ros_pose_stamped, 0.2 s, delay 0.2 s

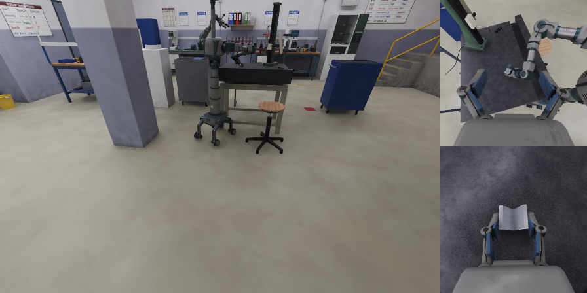R 557 -77 1013, 75 -21 -63, -27 -96 0, 49. L 426 95 1491, 23 -80 -56, -97 -20 -12, 96. Base. Camera -2042 -1620 1459, 68 51 -54, 60 -80 0
right_pose: {position: {x: 0.5571, y: -0.0771, z: 1.0132}, orientation: {x: 0.894, y: -0.123, z: 0.428, w: 0.059}}
right_gripper: {position: 0.0495}
left_pose: {position: {x: 0.4257, y: 0.0954, z: 1.4915}, orientation: {x: 0.665, y: -0.580, z: 0.396, w: 0.254}}
left_gripper: {position: 0.0960}
base: {forward: 0.0000, left: 0.0000, turn_left: 0.000}

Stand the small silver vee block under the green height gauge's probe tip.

right_pose: {position: {x: 0.5871, y: -0.1242, z: 1.0419}, orientation: {x: 0.895, y: -0.102, z: 0.432, w: 0.046}}
right_gripper: {position: 0.0397}
left_pose: {position: {x: 0.4249, y: 0.0955, z: 1.4918}, orientation: {x: 0.665, y: -0.580, z: 0.396, w: 0.254}}
base: {forward: 0.0001, left: 0.0000, turn_left: 0.000}
